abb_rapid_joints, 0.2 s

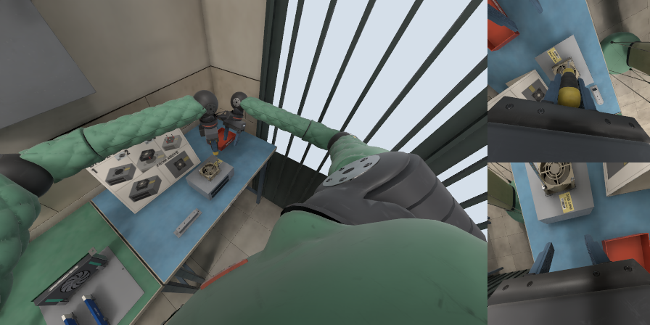R joints 26 56 -28 104 85 -94 -76, 684 -402 163, -12 41 -91, 96 28 0, 60. L joints 79 3 -89 98 79 -91 -21, 613 -273 255, -1 -1 -100, -91 42 0, 29. Torso joints 876. Base. Head -38 50. Camera 126 -55 770, 50 -39 -77, -62 -79 0
T_ROB_R: MoveAbsJ [26.5,55.6,-27.7,103.8,85.0,-93.9,-76.3], vmax, fine, tool0;
T_ROB_R: g_MoveTo 59.7;
T_ROB_L: MoveAbsJ [78.8,3.4,-88.9,97.8,78.7,-90.8,-20.6], vmax, fine, tool0;
T_ROB_L: g_MoveTo 28.8;
Set_torso [875.6];
Set_base [0.0,0.0,0.0];
Set_head [-38.0,49.9];

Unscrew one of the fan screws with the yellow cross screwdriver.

T_ROB_L: MoveAbsJ [78.6,3.4,-89.0,97.7,78.7,-90.7,-20.7], vmax, fine, tool0;
T_ROB_L: g_MoveTo 0.0;
